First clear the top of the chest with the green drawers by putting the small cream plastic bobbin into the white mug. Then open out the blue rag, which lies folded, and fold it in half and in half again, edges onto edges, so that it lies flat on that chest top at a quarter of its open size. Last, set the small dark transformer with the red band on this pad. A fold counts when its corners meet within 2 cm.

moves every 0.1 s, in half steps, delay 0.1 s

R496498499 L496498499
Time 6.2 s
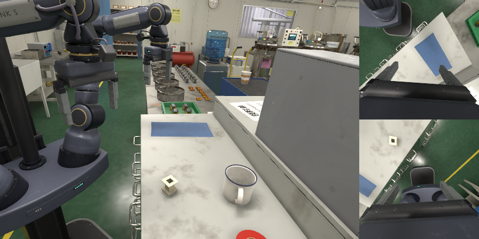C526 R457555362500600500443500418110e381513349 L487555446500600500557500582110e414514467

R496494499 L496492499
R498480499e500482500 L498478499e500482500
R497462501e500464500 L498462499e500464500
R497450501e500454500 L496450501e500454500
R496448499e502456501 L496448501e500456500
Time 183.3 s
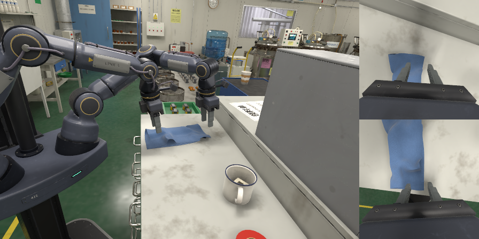C526 R489596423516598507538500407045e411520385 L540596442513599505538500408045e471539488

R503532503496500507460 L459532489496502511460
R505544504494502511462 L447542489495502515500
R505544504494502513500 L445546488492500516500
R506542502 L459542491494500513470
R501542503499500504500 L475540494e505522510
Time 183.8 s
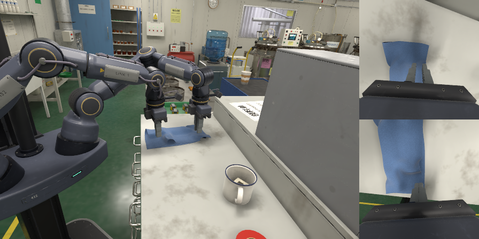C526 R491606424507600503537500407000e418529388 L529607439501600500537500407001e471542492

R497540501 L489538496e508524507
R498534499 L494534498e509522505
R498522499 L498520499
hold
hold
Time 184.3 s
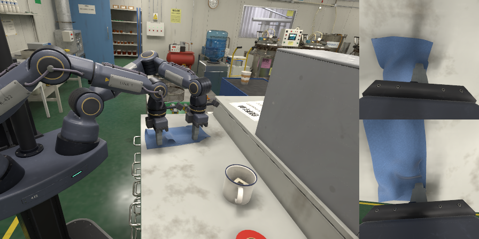C526 R491614424507600502537500407000e420532389 L528614439500600500537500407000e472546493

hold
hold
hold
hold
hold
R496498501
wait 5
R492500498 L496500501
R485502495
R477502494
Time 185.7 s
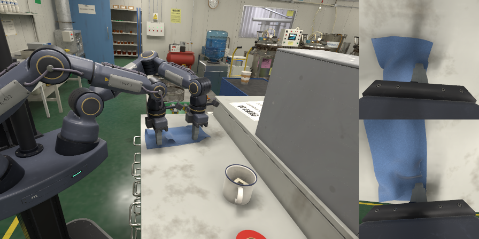C526 R491614424507600503537500407000e419531389 L528614439500600500537500407000e472546493

R473502493
R473502493
R475502492
R475502492 L498500499
R473502491
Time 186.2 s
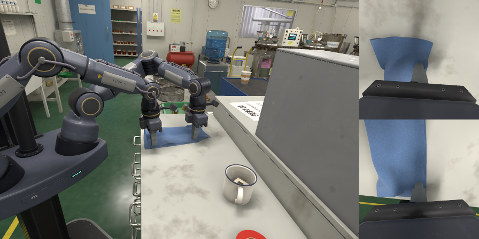C526 R485614423507600503537500407000e416526388 L528614439500600500537500407000e472546493

R477502494
hold
hold
hold
R496474501 L498470499
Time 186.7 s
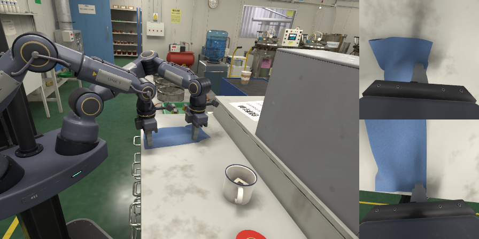C526 R482614422507600503537500407000e414524387 L528614439500600500537500407000e472546493

R496446505 L498444506
R496438530501500498500 L491438527
R496452558501502496500 L484452554500502500500
R494470582502504494500 L483472577500504500500e455488534
R496486589502504494500 L481488582500504500500e454498538
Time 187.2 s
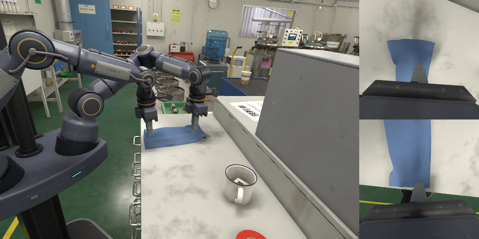C526 R482603430509600503536500407000e411523392 L526603447500600500536500407000e463539496

R497500587502504494500 L482500580500504500500
R497510575502504494500 L483510570502504501500
R497528547 L488528544
R498544525 L493544521
R498550506 L496550505
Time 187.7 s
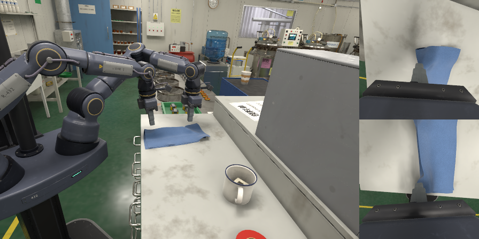C526 R481606449512599504534499406000e412532401 L523606464500600500534500406000e456540503

R498544499 L497544501
R498526499 L496526499
hold
R496500499
hold
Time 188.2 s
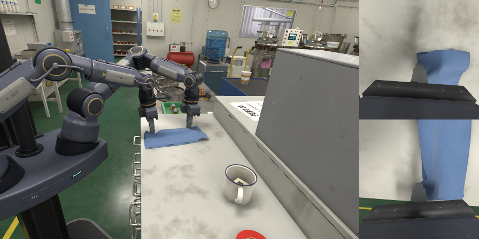C526 R481614449513599504534500406000e413534402 L523614464500600501534501406000e457543504

hold
L497498501
R492498498 L503500503
R483500494 L515500505
R477502493 L523500507
R475502492 L526500511
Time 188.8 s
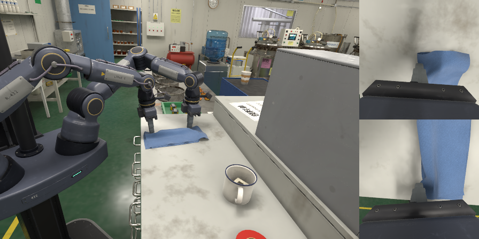C526 R480614449513599504534500406000e412532402 L524614465500600500534500406000e458543504

R473502491 L528500511
R471504491 L528500511
R477504493 L521500507
L511500504
R492504498
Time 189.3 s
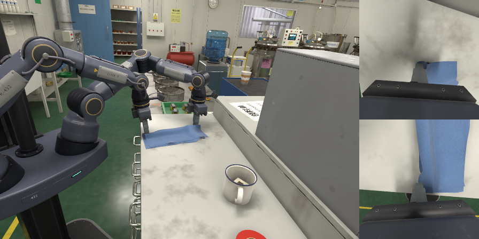C526 R475614447513599504534500406000e408527401 L531614467499600500534500406000e462546502

hold
hold
R494482498 L498478499
R497460497 L499456497
R504442487 L498442487
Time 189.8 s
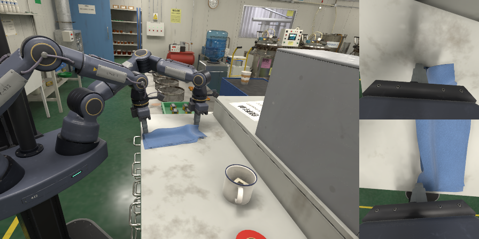C526 R474611447513599504534499406000e407526400 L532610467500600500534500406000e462544501

R513442473 L499442470
R525452456501500503500 L504452449e518488478
R533460444501500504500 L507460433e528496473
R533470445498500506500 L508472437498500499500
R524478459 L505478453
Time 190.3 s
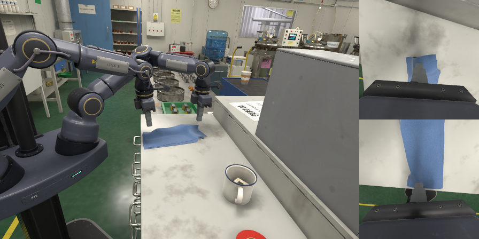C526 R481599436510599504534500406000e410523392 L534599454500600500534500406000e466540495

R511488478 L500488475
L497494491
hold
hold
R486490479500504500500 L496500501500498500540
R474478456499508502500 L495500503500496500540
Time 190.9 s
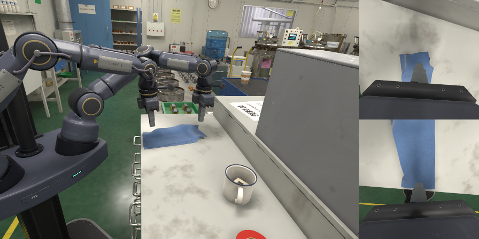C526 R483598433509599503534500406000e411523391 L534598451500600500534500406000e468540493

R460462428501512503500 L492500506502492501540
R452458410501514503500 L489500507502490501540
R448454397499516504500 L489504507500488500540
R444456393499518504500 L489506507501488498540
R443460391499518504500 L491508508500492500527
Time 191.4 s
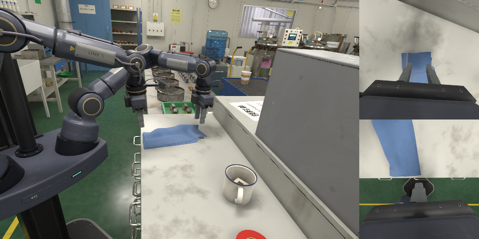C526 R473588411508600503522501402000e398507375 L533599453500600500542500409052e466539494

R440466388499518504500 L491508508
R439470383498520506500e438466444 L492512506
R439472385498520506500e439472448 L490514505
R439474385498520506500 L492516506
R439476383499518504500 L492520506
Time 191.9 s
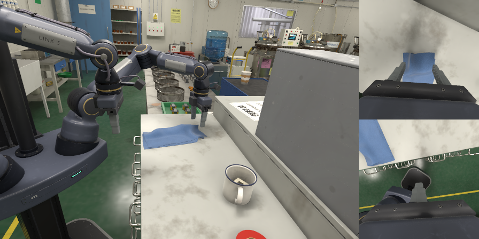C526 R459581385505600501506501400000e384499362 L531602454500600500544500410072e465539496

R441476384499518504500 L495526503
R441476386499520504500 L495532503
R443478391498518506500 L496536501
R450480403499516504500 L496534501e506520508
R460484424499512504500 L498526499e506518506
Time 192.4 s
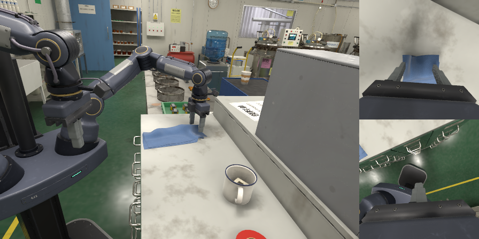C526 R445575355502600501490501401000e368496347 L530609455500600500544500410072e465542497

R472490451499508502500 L498516499e503512505
R485494476499504502500
hold
L497498501
R498500499
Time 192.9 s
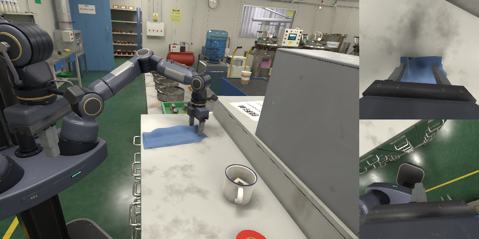C526 R439572344500600500483500401000e362496343 L530614455500600500544500410072e466545498

hold
hold
hold
L496498501
hold
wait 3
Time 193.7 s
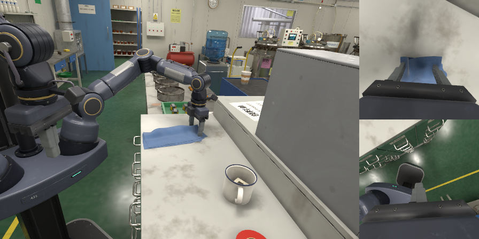C526 R439572344500600500483500401000e363496343 L530614456500600500544500410072e465545498

hold
L496500499
L496502499
L498504499
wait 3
L496502499500500500531
L497502495
L501502492
L501502490
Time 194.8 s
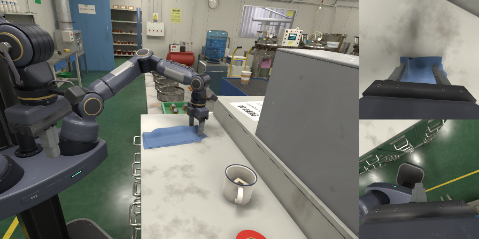C526 R439572344500600500483500401000e363496343 L530614455500600500544500410072e466545498

L501502490
L501502492
L501500492
L501500490
L501502492
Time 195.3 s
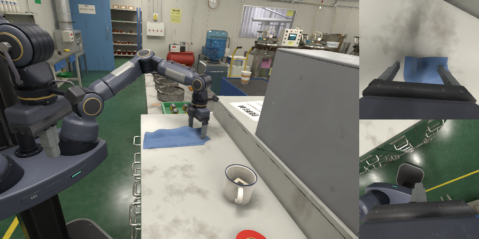C526 R439572344500600500483500401000e363496343 L531614453500600499544499410103e467545497

hold
hold
hold
L498478499502500501507
L503460499502502501500
L524458497499510508500
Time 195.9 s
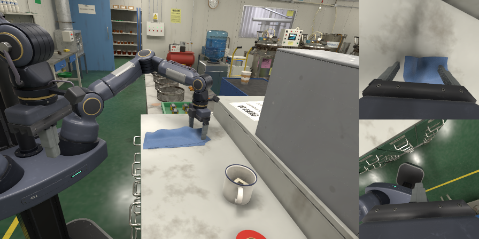C526 R439573344500600500483500401000e363496343 L532612452500600500544500410103e467543496

L545472498496520518500
L561490499494526523500
L565500500494530523500
L557502500495526522500
L542500499494520517500
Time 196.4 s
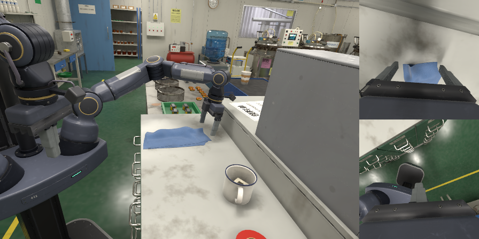C526 R439572344500600500483500401000e362496343 L546608452482598497524501403110e485554481

L521498501498512508500
hold
L497498501
hold
L494496498500496500460
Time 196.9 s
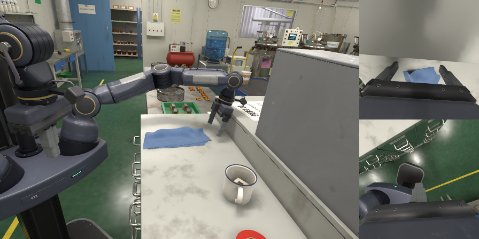C526 R439572344500600500483500401000e362496343 L550608452477597496517501401110e488556475

L474484496503478499500
L452468493506458496500e462468551
L431454492508440494500e443452564
L422452489508430494500e435440558
L422460489510426495500e430434547
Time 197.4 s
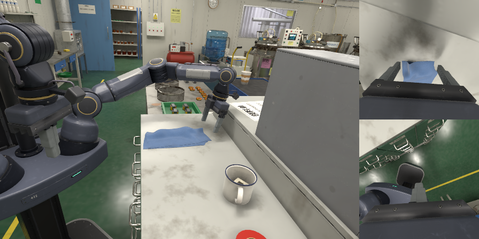C526 R439572344500600500483500401000e362496343 L542602451480598494542503409091e481550484

L426468488510428495500e430436534
L432478490508428494500
L434484491508426494500
L433488493508424494500
L435492493508428494500e431434492
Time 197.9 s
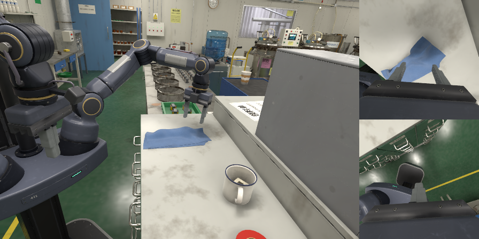C526 R439572344500600500483500401000e363496343 L522595448492599494592505462070e458528492

L435492493510428495500e431434479
L435492493510428495500e429430466
L443494494508436496500
L453494495506448496500
L472496497503470497500
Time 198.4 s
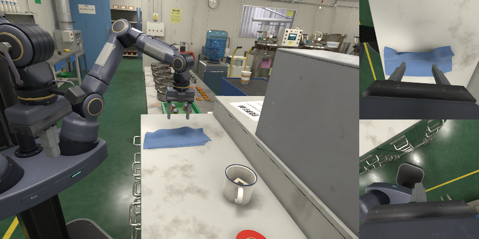C526 R439572344500600500483500401000e363496343 L507594447499600499597501523070e441511483

hold
hold
hold
hold
hold
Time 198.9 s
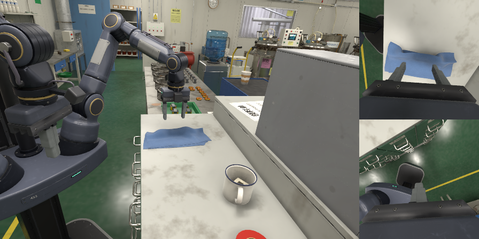C526 R439572344500600500483500401000e363496343 L505594446500600500595500531070e439510481

L491506508484502497540e475490498
L487516515469504492500
L484522524458504488500
L483524526450504486500
L483522526451504484500e445592623
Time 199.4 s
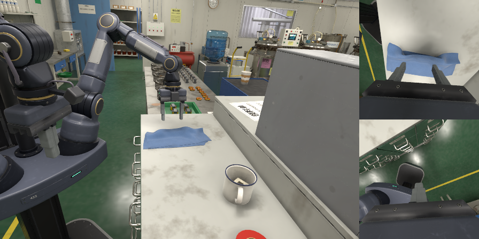C526 R439572344500600500483500401000e363496343 L502598450507596472596501529082e429514492

L484518522454504485500e449626631
L485516520458506488500e455658624
L486516518463506490500e461668601
L487512515469504492500e467644567
L491506508e481584534
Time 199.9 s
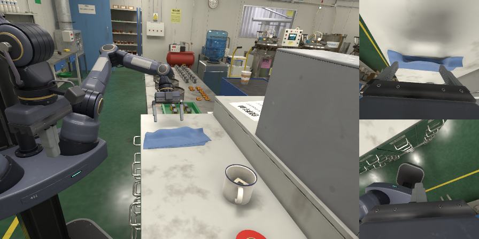C526 R439572344500600500483500401000e363496343 L499603456515578439597500524110e417552520

L496502501494500498500e495528509
hold
hold
R510504522499496497540 L508486496508512496460
R524512548499490496540 L517472493515528492460
